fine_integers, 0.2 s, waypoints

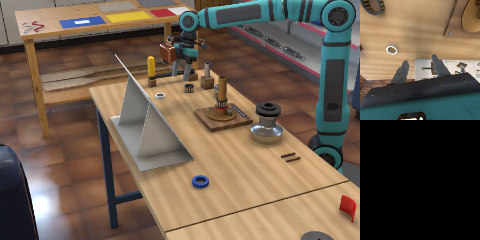R 648 -195 956, 24 15 -96, -51 86 1, 60. Camera 884 1492 1648, -12 -88 -47, -99 15 -2
64799,-19494,95608,-7624,27627,1192,5977

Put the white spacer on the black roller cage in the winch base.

71966,-28447,88014,-8325,30150,95,5977
